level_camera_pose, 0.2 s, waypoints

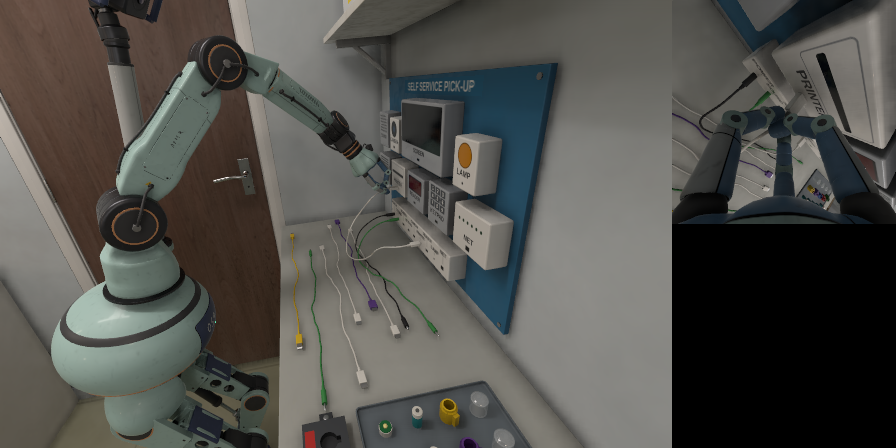R 130 320 938, 60 80 1, 47 -35 -81, 2, tips 0 -7 143, -10 -5 127, -8 5 147. Base. Camera 539, -4 42 91, 100 9 0
R533580484560580501547465419002t500500500i500500500m500500500 B500500500

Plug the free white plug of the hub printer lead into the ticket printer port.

R532580484560580501547465419009t500491500i499499499m494504500
